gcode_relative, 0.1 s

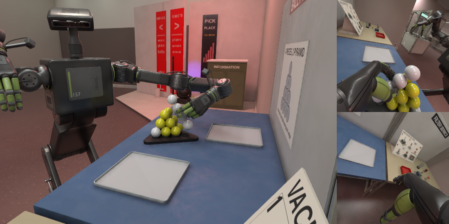R 336 -315 230, 0 0 -100, 100 0 0, 96, tips 15 -12 123, 21 106 124, 4 106 125, -13 107 122, -28 104 102. L 468 246 118, -72 -38 -58, -47 89 0, 22, tips 15 -28 124, 23 -64 124, 7 -65 125, -10 -43 56, -22 -42 51. Base. Camera 1108 -406 377, -71 65 -27, 67 74 0

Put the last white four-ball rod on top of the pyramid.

T2 G91 G1 X-2.6 Y-1.0 Z-5.6 A0.3 B0.1 C0.2 S7.4
